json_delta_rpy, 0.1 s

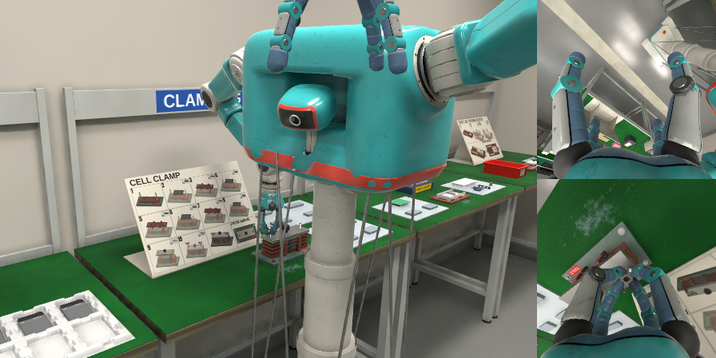R -126 -353 99, 0 0 -100, 10 -99 0, 10, tips 0 -11 123, 12 0 123, 0 12 123, -12 0 122. L 427 336 615, 0 0 -100, 0 -100 0, 126, tips 0 73 123, 73 0 123, 0 -73 123, -73 0 123. Base. Camera 778 636 614, -65 -72 -25, -75 67 2

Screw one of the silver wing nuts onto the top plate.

{"right": {"position": {"x": 0.0, "y": 0.1, "z": -0.6}, "rotation": {"roll": 0.1, "pitch": 0.1, "yaw": -8.9}, "grip": 0.00, "middle": {"middle_x": 0.0, "middle_y": -1.0, "middle_z": 0.0}}}
